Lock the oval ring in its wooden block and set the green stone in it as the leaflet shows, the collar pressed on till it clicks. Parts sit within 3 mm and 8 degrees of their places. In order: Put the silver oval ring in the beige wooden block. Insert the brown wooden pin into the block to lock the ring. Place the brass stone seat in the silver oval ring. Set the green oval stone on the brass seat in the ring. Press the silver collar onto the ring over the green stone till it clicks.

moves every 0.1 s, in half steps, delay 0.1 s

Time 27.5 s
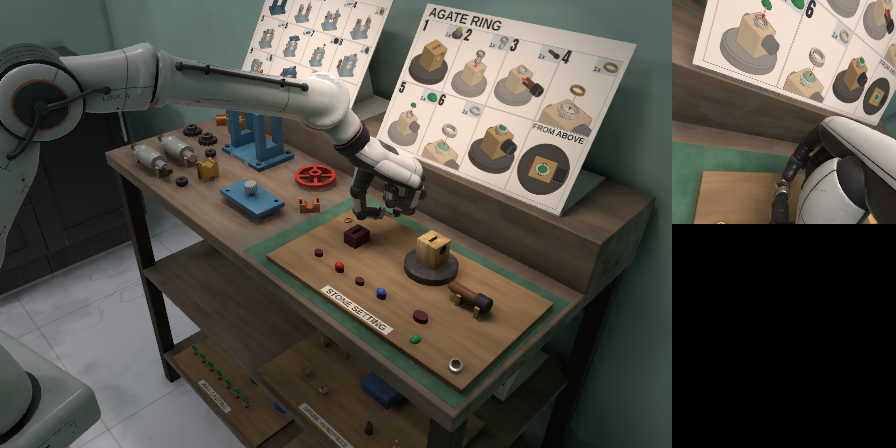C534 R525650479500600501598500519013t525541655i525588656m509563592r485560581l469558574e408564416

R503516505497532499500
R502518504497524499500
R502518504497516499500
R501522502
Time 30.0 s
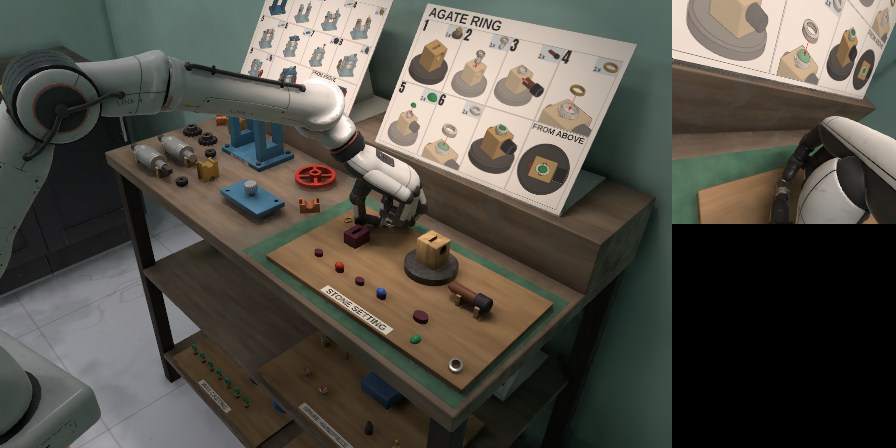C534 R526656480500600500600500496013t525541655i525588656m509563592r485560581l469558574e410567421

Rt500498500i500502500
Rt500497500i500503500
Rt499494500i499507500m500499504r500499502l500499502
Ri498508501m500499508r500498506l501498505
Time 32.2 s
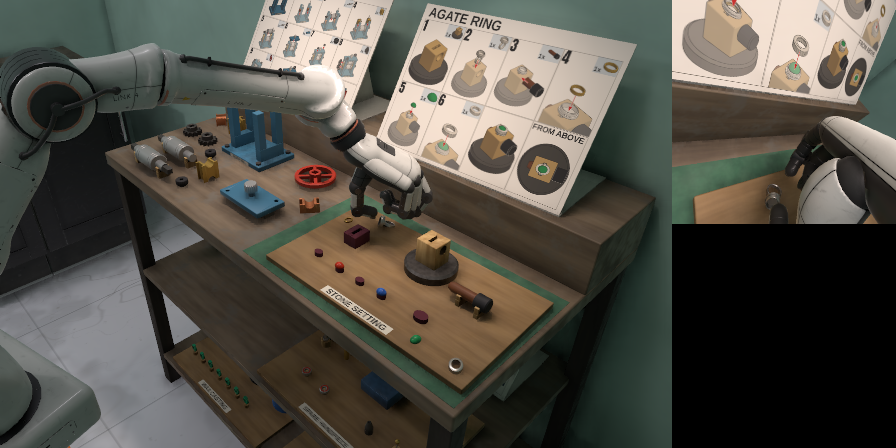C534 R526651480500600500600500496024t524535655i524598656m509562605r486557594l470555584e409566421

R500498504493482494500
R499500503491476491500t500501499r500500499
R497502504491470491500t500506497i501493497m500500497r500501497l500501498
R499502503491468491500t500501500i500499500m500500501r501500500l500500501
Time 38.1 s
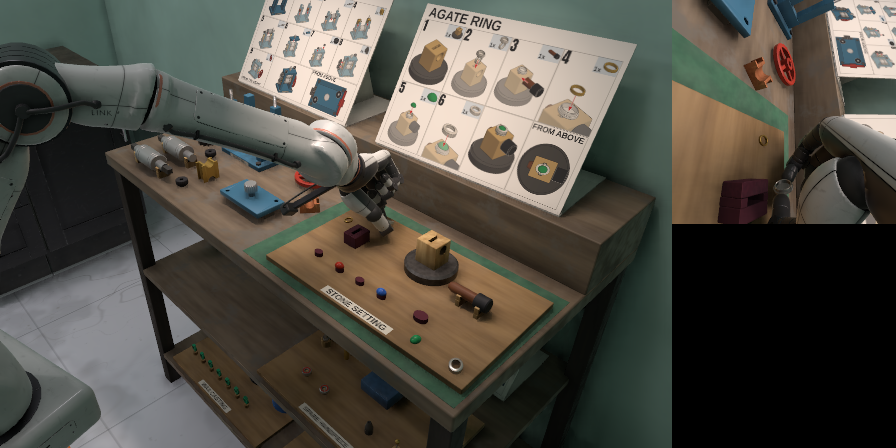C534 R526653482559581504492500600005t525547654i526584656m509562592r486558583l470558575e408561409

R513472481511518519500m500502498r500502498l500501498
R517474479513522523500
R516478477513526523500
R516482477515526522500
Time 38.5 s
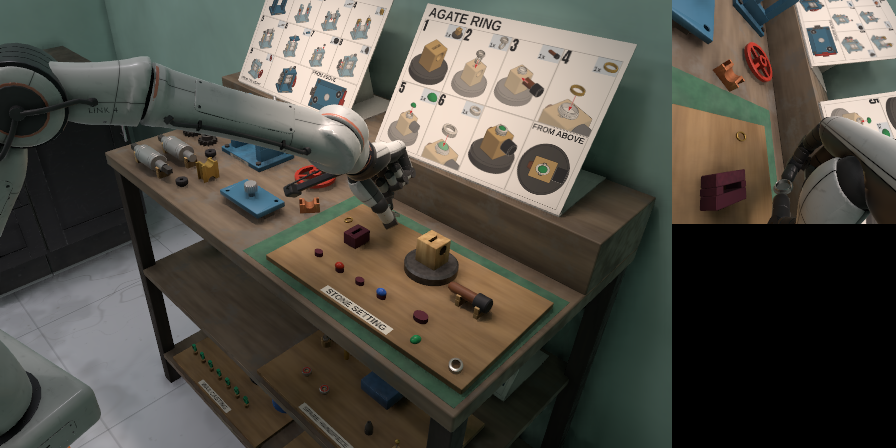C534 R529646478549587505505492600006t525547654i526584656m509564589r486560580l469559572e408561407

R516482477515524522500
R515484480515524524500
R515484480513524523500
R514486478513524523500
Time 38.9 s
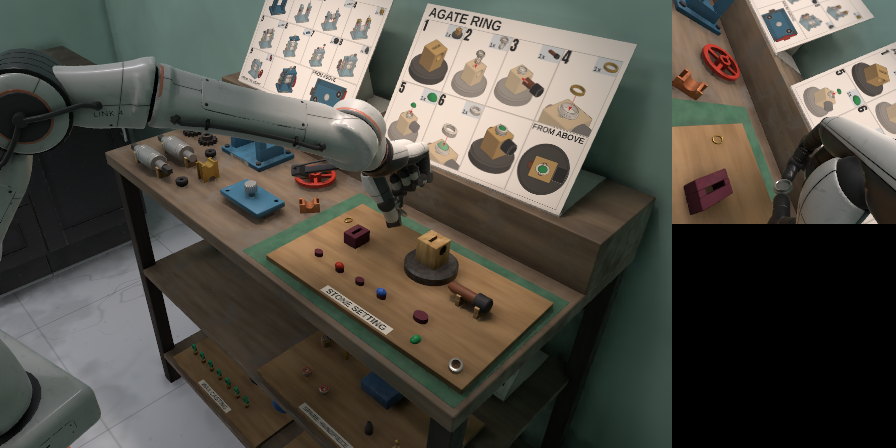C534 R531642473534594507525483595006t525547654i526584656m509564589r486560580l469559572e411562405

R516488477515524522500
R516490477515524522500
R514490478512526521500
R514490478513526523500
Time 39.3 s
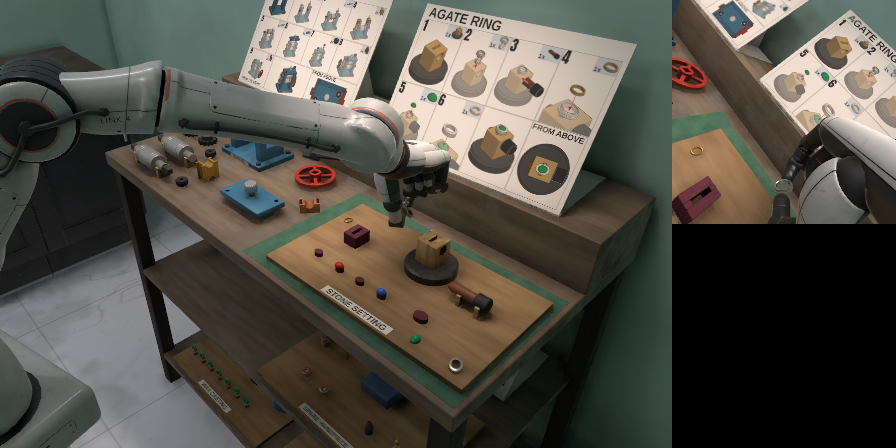C534 R534639468519597513545480587006t525547654i526584656m509564589r486560580l469559572e414564403

R515490480515524522500
R514492478515524522500
R514490478515524522500
R513492476513524523500
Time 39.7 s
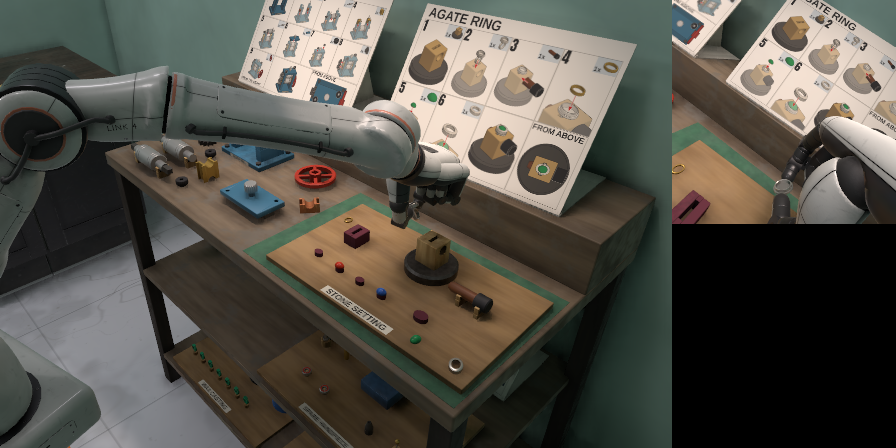C534 R536636463505597522564480574006t525547654i526584656m509564589r486560580l469559572e416566401

R513494476513524523500
R514496478515524522500
R514496478515524522500
R512496479513524523500
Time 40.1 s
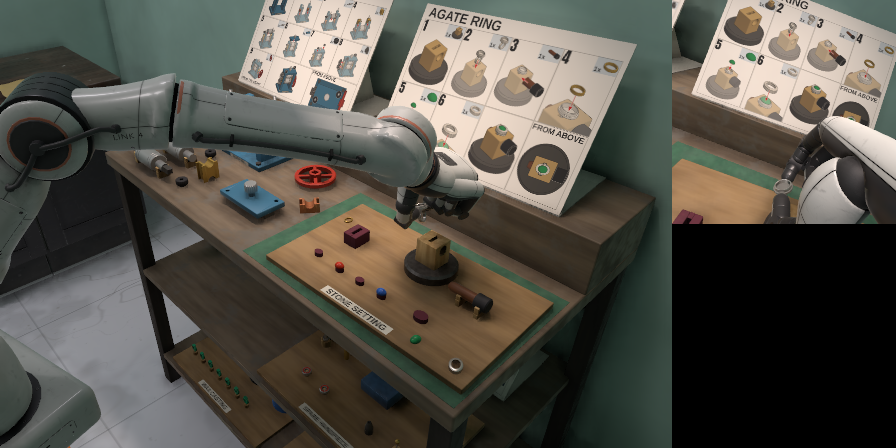C534 R539634457492593535581486557006t525547654i526584656m509564589r486560580l469559572e420568398

R513498476513524523500
R513498476513524523500
R511500482511522519500
R509502487509516514500
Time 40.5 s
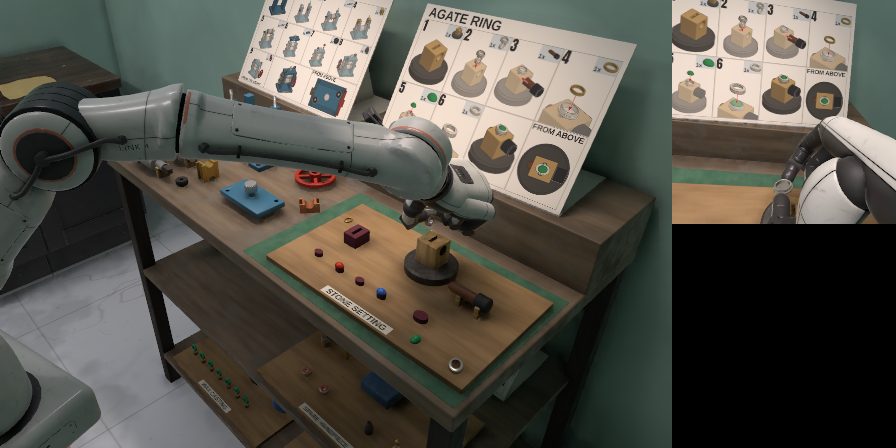C534 R541632453484588545590495543006t525547654i526584656m509564589r486560580l469559572e422569396

R506506489507510510500
R506512489
R505512491501502502500
hold
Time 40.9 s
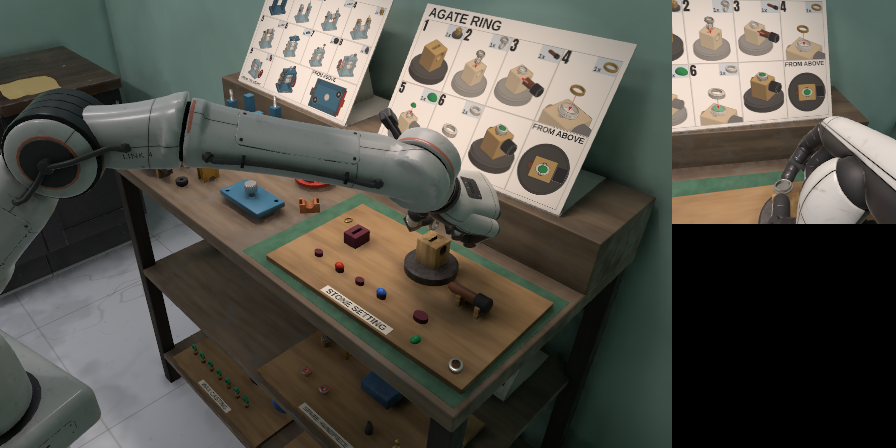C534 R543633450481584551594500535006t525547654i526584656m509564589r486560580l469559572e423571395

hold
hold
R499504503502502499500
R498508501507504497500
R497510499512504497500
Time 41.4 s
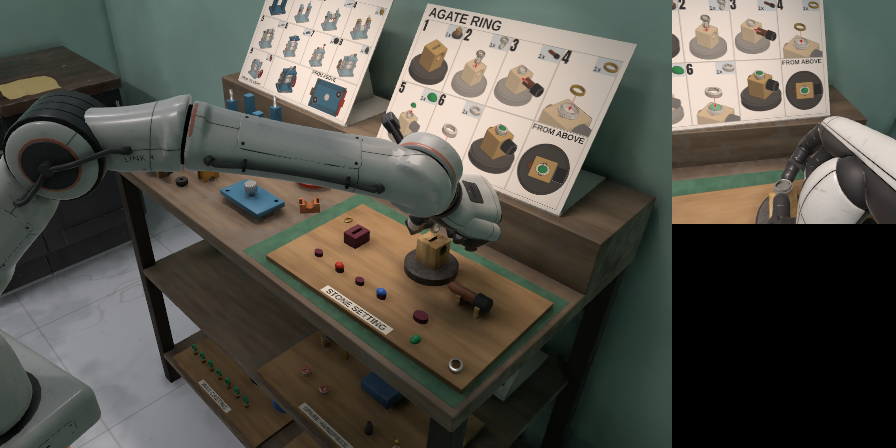C534 R543634449481583552594500534006t525547654i526584656m509564589r486560580l469559572e423571394

R499512498510504498500
R500512500508504498500
R499512503505504497500
R497510504504502498500
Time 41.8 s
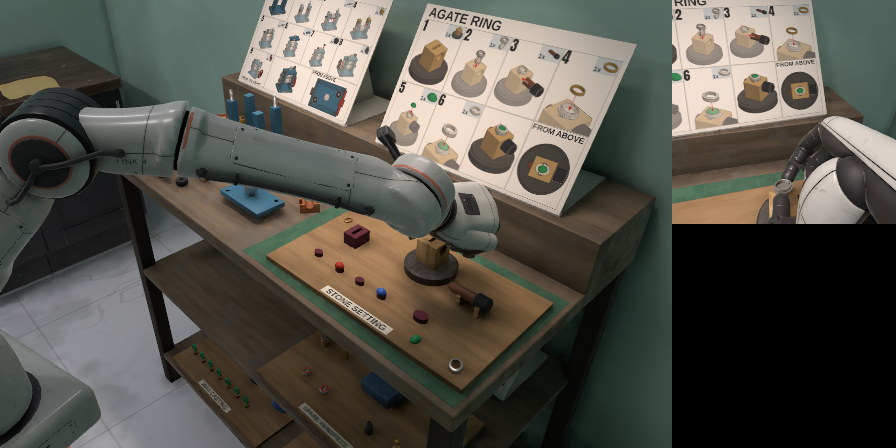C534 R543635449484580559595496531006t525547654i526584656m509564589r486560580l469559572e422569393

R499508503
R499508503
R499508503
R499510503
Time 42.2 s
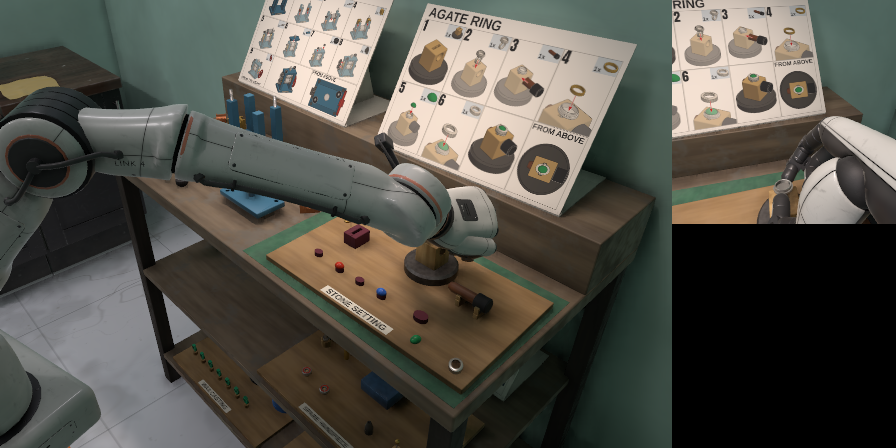C534 R543637449485579560595495530006t525547654i526584656m509564589r486560580l469559572e422569393

R499510503
R499512503
R499512503
R499512503
